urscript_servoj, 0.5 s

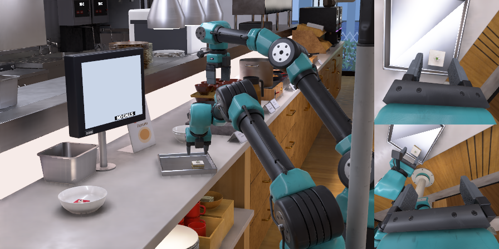R joints 3 38 45 -20 95 -5, 698 -464 353, 0 0 -100, 0 -100 0, 94. L joints -42 71 58 -19 33 5, 716 -333 90, 36 -39 -85, -74 -67 0, 56. Camera -441 1324 666, 57 -79 -23, -81 -58 -2
servoj([0.0602, 0.6689, 0.7927, -0.3503, 1.6526, -0.0940]) # right
rq_move(0) # right
servoj([-0.7282, 1.2434, 1.0192, -0.3367, 0.5734, 0.0845]) # left
rq_move(102) # left

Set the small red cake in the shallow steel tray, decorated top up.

servoj([-0.6377, 1.0559, 1.1882, -0.2410, 0.6019, -0.1609]) # left
